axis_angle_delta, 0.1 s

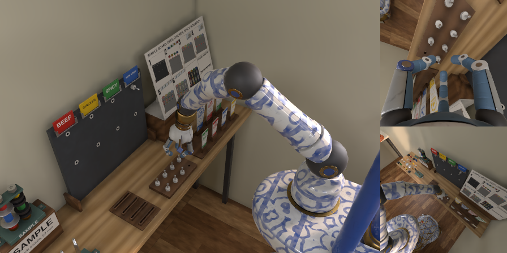R 576 -17 125, 20 0 -98, 98 -4 20, 35, tips 0 -26 146, 22 13 146, -22 12 147. Base. Camera 38 791 1088, 39 -65 -65, -86 -51 0

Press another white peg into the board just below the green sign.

position: -1.5 0.5 -2.6; rotation: 0.00 1.00 0.00 8.1; gripper: 3.5; thumb: 0.0 0.1 0.0; index: -0.1 0.0 0.0; middle: 0.0 0.0 0.0
base: 0.0 0.0 0.0
